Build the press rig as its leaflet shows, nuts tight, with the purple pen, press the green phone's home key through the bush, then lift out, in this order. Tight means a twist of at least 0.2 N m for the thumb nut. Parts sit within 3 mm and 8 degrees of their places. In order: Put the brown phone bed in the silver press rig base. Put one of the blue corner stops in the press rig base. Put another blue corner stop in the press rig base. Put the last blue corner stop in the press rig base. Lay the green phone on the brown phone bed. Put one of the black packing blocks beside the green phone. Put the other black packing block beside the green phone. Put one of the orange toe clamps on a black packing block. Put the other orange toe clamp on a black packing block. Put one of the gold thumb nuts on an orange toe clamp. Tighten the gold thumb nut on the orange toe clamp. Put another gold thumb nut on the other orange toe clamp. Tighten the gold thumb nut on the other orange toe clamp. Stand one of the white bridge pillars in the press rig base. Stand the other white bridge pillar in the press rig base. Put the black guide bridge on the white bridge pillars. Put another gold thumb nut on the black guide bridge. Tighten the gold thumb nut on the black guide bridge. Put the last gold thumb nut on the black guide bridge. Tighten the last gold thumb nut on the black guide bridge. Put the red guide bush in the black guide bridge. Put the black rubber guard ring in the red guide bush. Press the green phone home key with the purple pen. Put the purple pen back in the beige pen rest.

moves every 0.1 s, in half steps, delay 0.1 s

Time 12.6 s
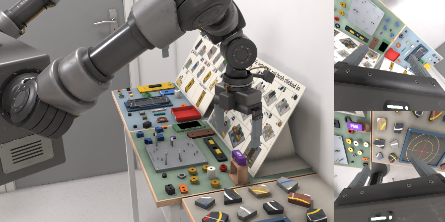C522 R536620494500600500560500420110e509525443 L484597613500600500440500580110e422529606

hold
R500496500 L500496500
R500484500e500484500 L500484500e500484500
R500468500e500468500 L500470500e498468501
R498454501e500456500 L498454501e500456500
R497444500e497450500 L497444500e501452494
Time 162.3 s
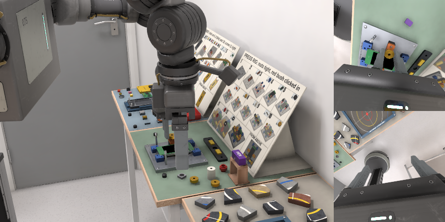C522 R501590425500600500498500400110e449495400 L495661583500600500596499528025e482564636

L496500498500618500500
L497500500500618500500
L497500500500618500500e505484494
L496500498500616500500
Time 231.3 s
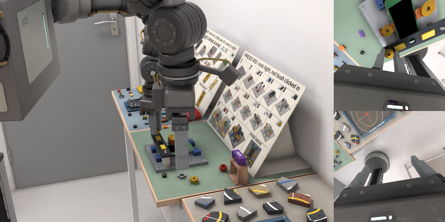C522 R501590425500600500498500400110e448495400 L483656585501600500448501415024e481559638

L494500499498620501500
L494500499501620502500e504494495
L494500499501620502500
L496502501501620502500e505488494
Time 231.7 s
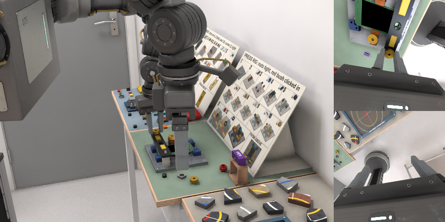C522 R501590425500600500498500400110e448495400 L482656585501600500400501491024e482557637

L497502500500618500500
L497502500501618502500
L497500500501620502500
L497500500501620502500
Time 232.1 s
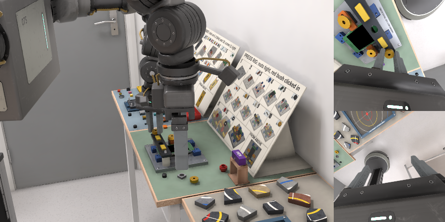C522 R501590425500600500498500400110e449495400 L482657585501600500426500567024e482555637

L499500498501600502500e505492496
L499500498500558500500
hold
hold
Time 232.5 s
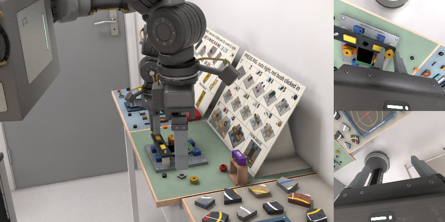C522 R501590425500600500498500400110e449495400 L482657585500600500464500593024e482555636

hold
L499500498500498500514
L499500498500498500510
hold
hold
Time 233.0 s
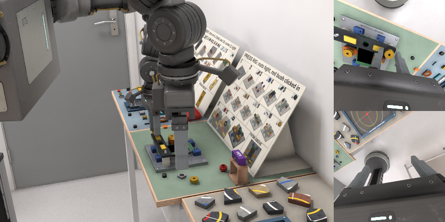C522 R501590425500600500498500400110e449495400 L482657585500600500464500593034e482555636

L500500500500484500500
L501500502500442500500
L501500502500402500500e500502503
L500500500500384500500
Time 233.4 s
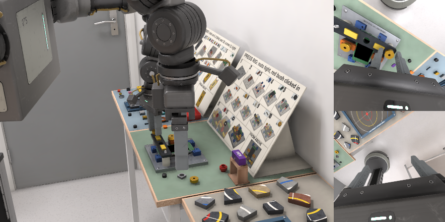C522 R501590425500600500498500400110e448495400 L482657585500600500441500581034e482555636

L499498498500382500500
L500498500498382501500
L500500500500382500500e499502506
L500502500500382500500
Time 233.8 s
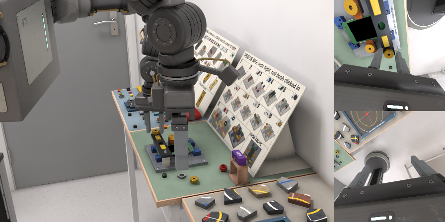C522 R501590425500600500498500400110e448495400 L482656585500600500401500512034e482556637

L500500500500384500500
L500500500500382500500
L500500500500382500500e498506504
L500500500500382500500
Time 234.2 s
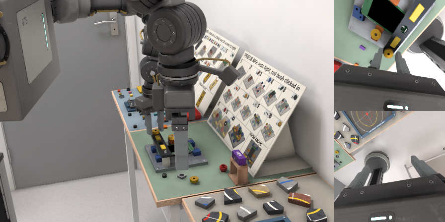C522 R501590425500600500498500400110e449495400 L482657584500600500431500427034e481558638

L498500501500384500500
L498500501500382500500
L500502500500382500500e498506501
L500500500500382500500
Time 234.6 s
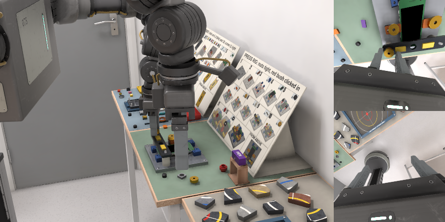C522 R501590425500600500498500400110e448495400 L482657585500600500506500400034e480560639

L500500500500382500500
L500500500500382500500e498506501
L500500500500382500500
L500498500500384500500
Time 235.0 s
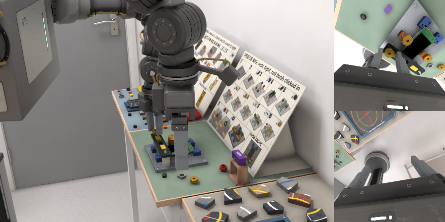C522 R501590425500600500498500400110e449495400 L482657585501600500578499437034e480561639

L500498500500384500500e500502500
L500500500500382500500
L500500500500384500500
L500500500498384501500
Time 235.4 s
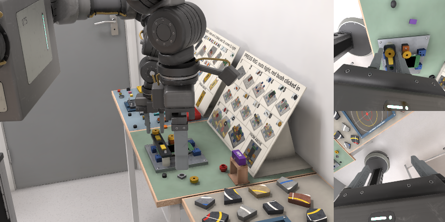C522 R501590425500600500498500400110e448495400 L482657585501600500599499514034e480562639

L500500500498384501500e497506502
L501500502500382500500
L503500500500382500500
L500500500500382500500e498504501
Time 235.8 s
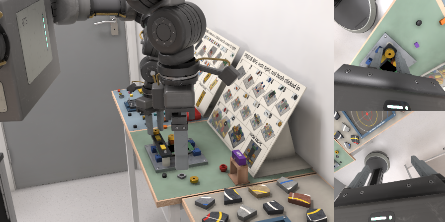C522 R501590425500600500498500400110e448495400 L482657585500600500566500575034e479563640

L500500500500398500500
L500500500500442500500
hold
hold
